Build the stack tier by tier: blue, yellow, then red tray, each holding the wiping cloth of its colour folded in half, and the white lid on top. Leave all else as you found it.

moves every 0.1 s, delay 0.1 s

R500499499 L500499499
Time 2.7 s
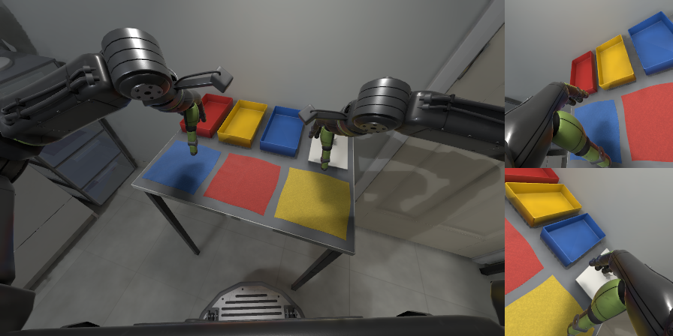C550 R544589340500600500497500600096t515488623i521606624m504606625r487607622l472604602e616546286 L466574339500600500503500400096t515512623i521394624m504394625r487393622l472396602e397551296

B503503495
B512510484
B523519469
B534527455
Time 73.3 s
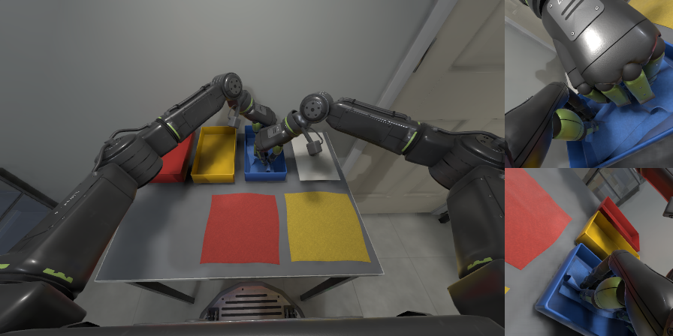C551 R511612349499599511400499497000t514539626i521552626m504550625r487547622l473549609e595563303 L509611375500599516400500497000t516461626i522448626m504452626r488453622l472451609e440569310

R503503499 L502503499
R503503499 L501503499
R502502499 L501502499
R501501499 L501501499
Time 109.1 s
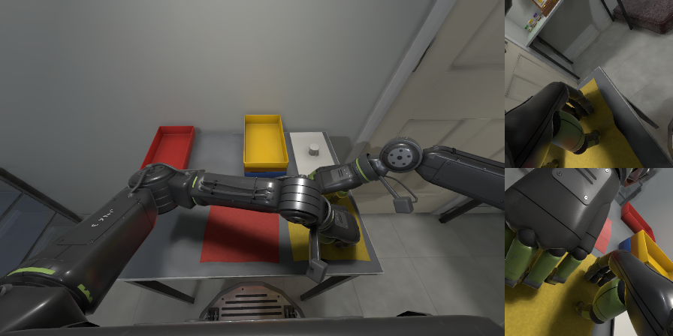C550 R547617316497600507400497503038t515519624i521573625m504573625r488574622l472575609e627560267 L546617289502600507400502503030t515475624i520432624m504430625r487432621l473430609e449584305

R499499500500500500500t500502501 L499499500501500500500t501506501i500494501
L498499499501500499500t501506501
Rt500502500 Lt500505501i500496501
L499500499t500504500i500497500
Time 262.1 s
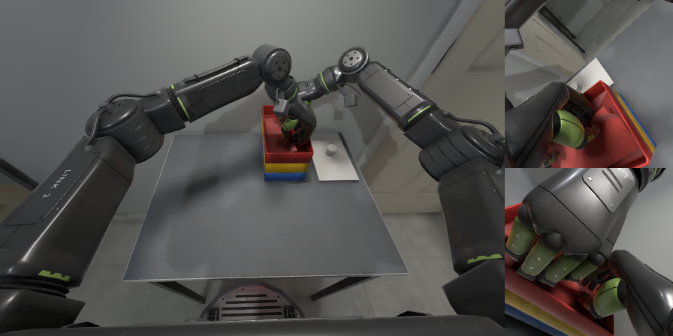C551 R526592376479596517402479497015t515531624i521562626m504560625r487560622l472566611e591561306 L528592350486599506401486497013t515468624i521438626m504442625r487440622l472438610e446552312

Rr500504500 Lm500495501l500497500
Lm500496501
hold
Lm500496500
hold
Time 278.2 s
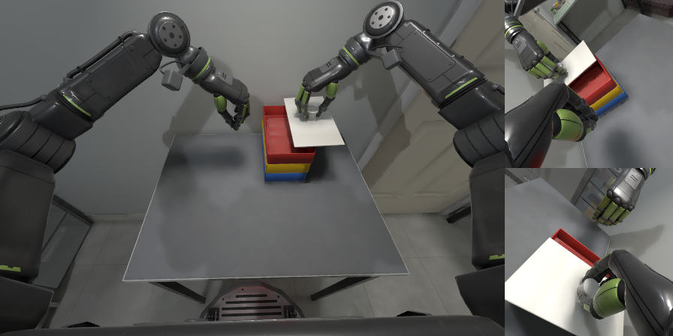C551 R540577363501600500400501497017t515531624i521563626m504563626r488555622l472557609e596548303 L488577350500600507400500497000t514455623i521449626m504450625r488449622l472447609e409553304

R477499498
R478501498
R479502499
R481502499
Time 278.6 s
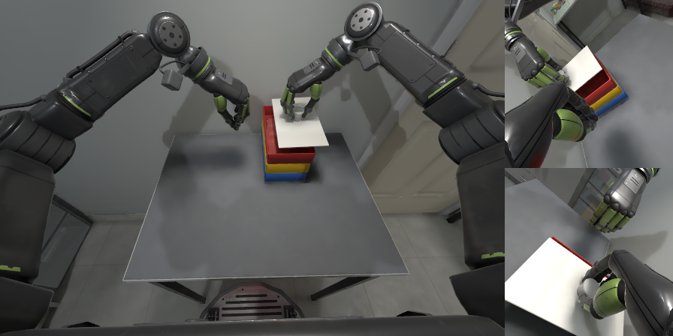C551 R530578363501600500400501497017t515531624i521563626m504563626r488555622l472557609e592549306 L488577350500600507400500497000t514455623i521449626m504450625r488449622l472447609e410553304

R486500498e493498503
R490499497t501525491e496497502
R495499498
R498498499
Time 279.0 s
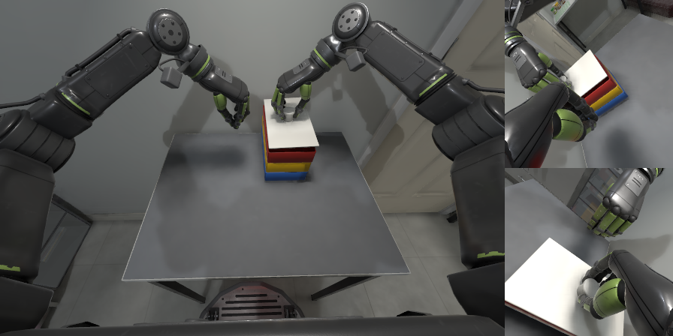C551 R525578362501600500400501497017t515531624i521563626m504563626r488555622l472557609e589548307 L488576350500600507400500497000t514455623i521449626m504450625r488449622l472447609e410553304

hold
hold
hold
hold
R500498499500501501500
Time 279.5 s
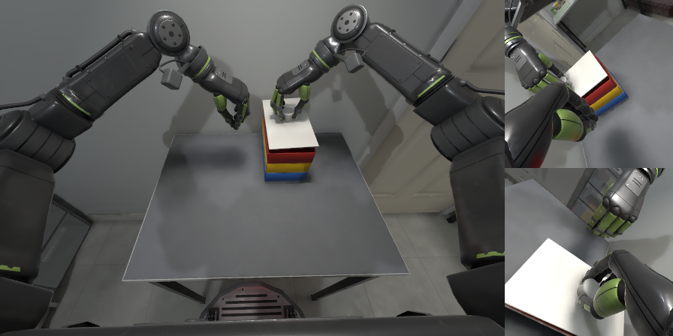C551 R524578363501600500400501497017t514530624i521563626m504563626r488555622l472557609e589548307 L488576350500600507400500497000t514455623i521449626m504450625r488449622l472447609e410552304

R501499499499501502500
R501500498499501502500
R501500498499502502500
R501500498
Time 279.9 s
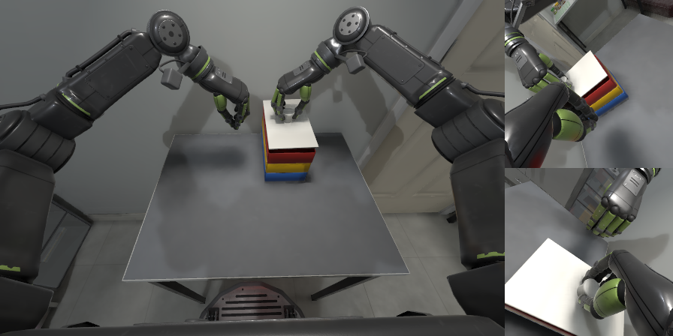C551 R525579362498600499400498499017t514530624i521563626m504563626r488555622l472557609e590549307 L488576350500600507400500497000t514455623i521449626m504450625r488449622l472447609e410552304

R501500499
R500501499
R499501499
R499501498t503525491
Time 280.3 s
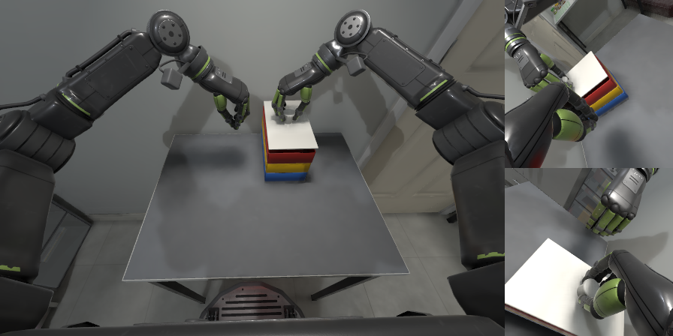C551 R525580362497600499400497500017t514530624i521563626m504563626r488555622l472557609e591550307 L488576350500600507400500497000t514455623i521449626m504450625r488449622l472447609e410552304

R500501498
R500501499
R500501499500500501500
hold
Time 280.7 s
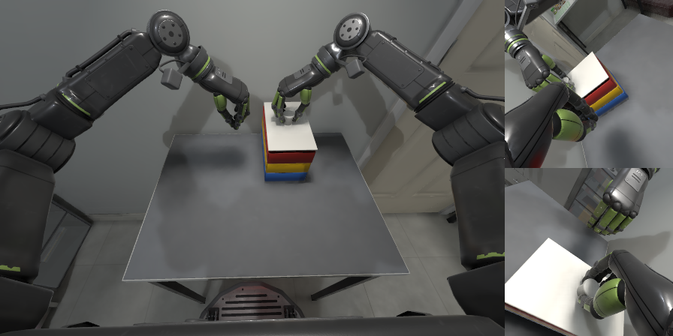C551 R525581362497600499400497500017t514530624i521563626m504563626r488555622l472557609e591550306 L488576350500600507400500497000t514455623i521449626m504450625r488449622l472447609e410552304

R499500499
R499501499
hold
R500500499
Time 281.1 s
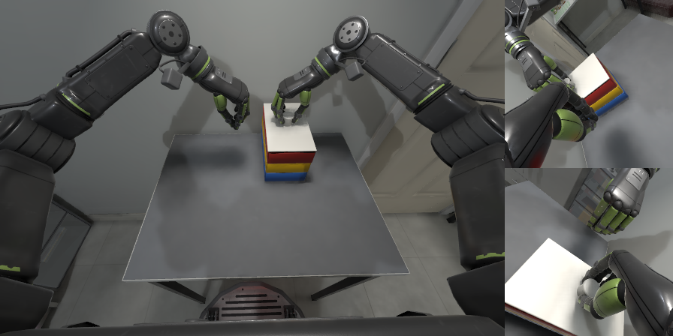C551 R525582362496600498400496500017t514530624i521563626m504563626r488555622l472557609e591551306 L488576350500600507400500497000t514455623i521449626m504450625r488449622l472447609e410552304

R500501499
R500501499
R500501498
hold
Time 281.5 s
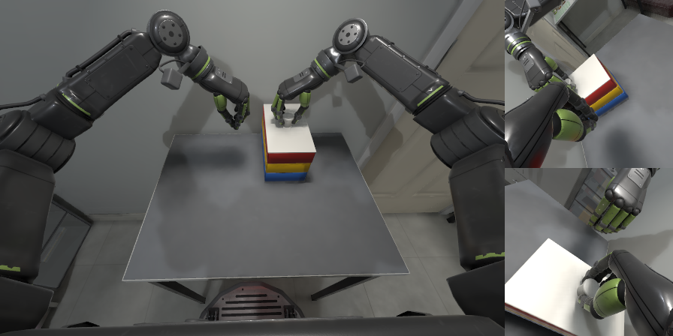C551 R525583362496600498400496500017t514530624i521563626m504563626r488555622l472557609e591552306 L488576350500600507400500497000t514455623i521449626m504450625r488449622l472447609e410552304

R499501498
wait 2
R500501499t502513496i500490497m500495498 L498498499t502490496i499507497m500500499r499497501l500497500
Rt500499500i500499500m500499500 L496496497t501507500i500492500m500489501r499488501l498489502
R500500499t500498500i500502500m500502500r500502500l500502500 L493494495500499500500t502522502i501475501m500478502r500477501l497476501
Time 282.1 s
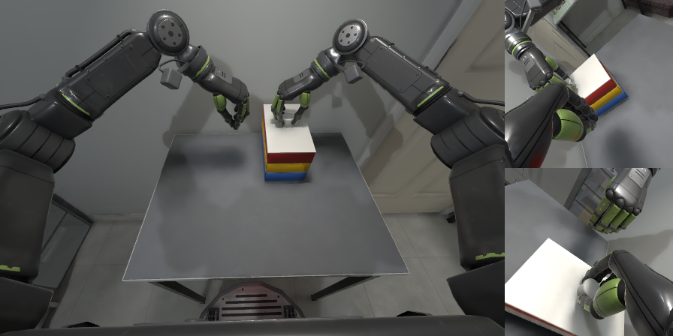C550 R525583362496600499400496500018t515530624i521563626m503563626r488555622l472557609e591552306 L487576350500600507400500497000t514456623i521448626m504449625r487448622l472446609e409552304

Rt500496500i499504500m500504500r500505500l500505500 L491494494500497500500t502528502i501470501m500474501r500476500l500477500
R500498499t500491500i499511499m500508499r500517500l498515500 L490494493500497500500t500527501i499481500m501483500r501484499l501483499
R500496499t500480499i500522498m501515499r500522500l499521501 L490493492500497500500i499490499m500487499r500490499l501489499
R500491499501500499500t500485500i501516499m501514500 L490493491r500493499l501494499
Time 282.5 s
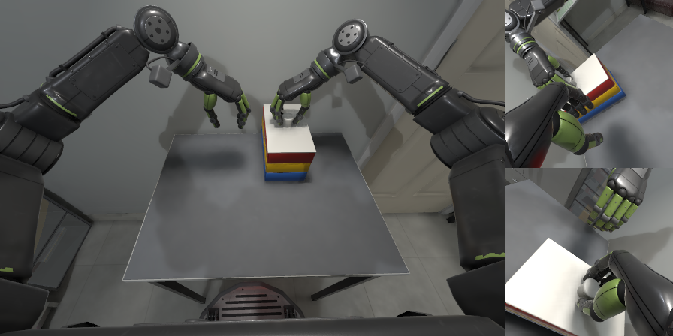C551 R525583362497600498400497500032t515523624i520570626m503569625r487566622l471567609e591552306 L483574348500600507400500493047t515484625i521421626m504423626r487423622l471420610e406552302

R500487499t500491500i501508500m500511500r500511500l501511499 L490493492500498499500i500497499
R499481499501499499500t500499500m500505500r500506500l501507499 L490493492500497499500m500499500l501499499
R499478499501498498500m500502500 L490494491500497500500
R500476497501499498500 L490495491500497500500
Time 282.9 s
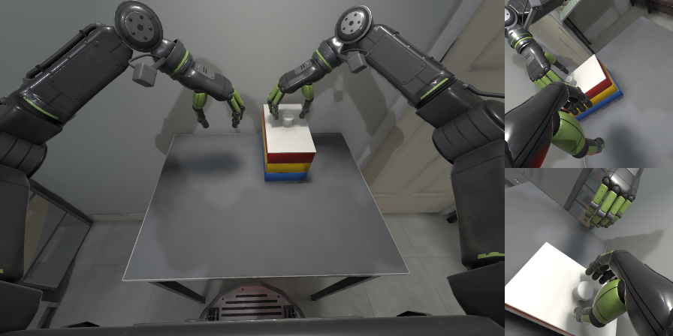C550 R525577363498600500400498499056t514511624i521583626m504582625r487581622l472583609e590549307 L479571345500600507401501489056t515489624i521418625m504418625r487417621l472416609e401551299

R503478495500501498500 L490495492500497500500
R509480490500502499500e509488494 L491495491500497500500
R515482484500503500500 L491495491500496500500
R518486480500504500500 L492495490500496500500
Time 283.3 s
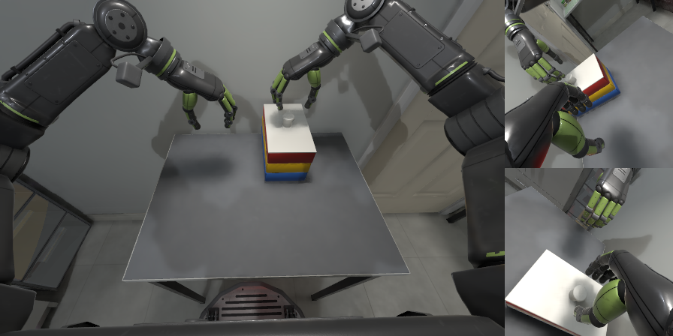C551 R528568360500600500400500500056t515511624i521582626m504583625r487582622l472585609e591544306 L475569341500600507401501485056t515489624i521418625m504418626r487417621l472415609e397551296

R518491479500505500500 L492494490500496500500e489495491
R518496479500505500500 L492494491500496500500
R518497480500506500500 L492495491500497500500
R517498481500506500500 L492496490500497500500
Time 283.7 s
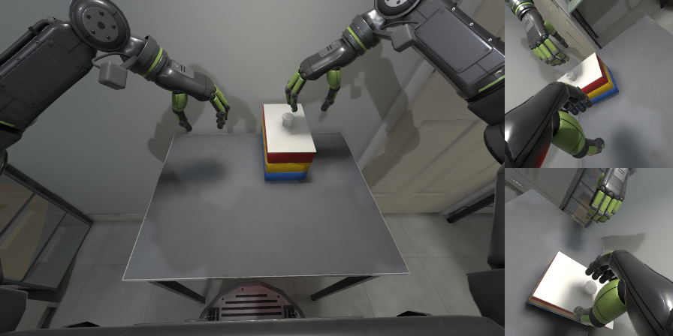C550 R535565351500600501400500507056t515511624i521582626m504583625r487582622l472585609e602543300 L471567338500600507402501479056t515489624i521418625m504418626r487417621l472415609e392549292

R517498481499505500500 L491495490500496499500
R518498481499505500500 L491495489500496499500
R519498482500506500500 L491496489500496500500
R519498482500506500500 L492496489500496500500
